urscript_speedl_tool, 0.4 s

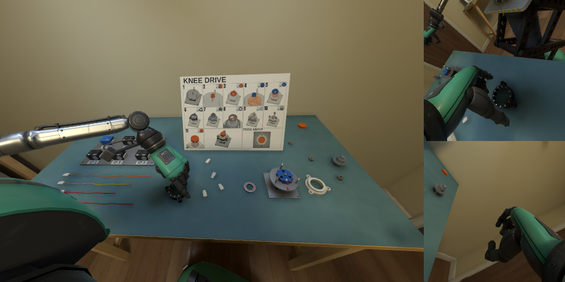R 556 318 120, 54 71 45, 8 -57 82, 22, tips 17 21 107, 17 73 108, 6 44 75, -10 40 66, -22 39 59. L -135 408 239, 1 100 0, -77 1 64, 70, tips 15 12 123, 15 -102 125, 7 -43 74, -10 -40 66, -21 -39 59. Base. Head 22 36. Camera 450, -3 68 74, 100 5 0

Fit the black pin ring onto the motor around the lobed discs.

speedl(in_tool([0.000, 0.000, 0.000, 0.00, 0.00, 0.00]), a=5) # right
rq_move(196) # right
set_thumb([0.000, 0.000, 0.000]) # right
set_index([0.000, 0.000, 0.000]) # right
set_middle([0.000, 0.000, 0.000]) # right
set_ring([0.000, 0.000, 0.000]) # right
set_little([0.000, 0.000, 0.000]) # right
speedl(in_tool([0.001, 0.002, 0.006, 0.00, 0.00, 0.00]), a=5) # left
rq_move(94) # left
set_thumb([0.000, -0.023, 0.004]) # left
set_index([0.000, 0.019, 0.005]) # left
set_middle([0.000, 0.000, 0.000]) # left
set_ring([0.000, 0.000, 0.000]) # left
set_little([0.000, 0.000, 0.000]) # left
set_base([0.000, 0.000, 0.000])
set_head([0.00, 0.00])
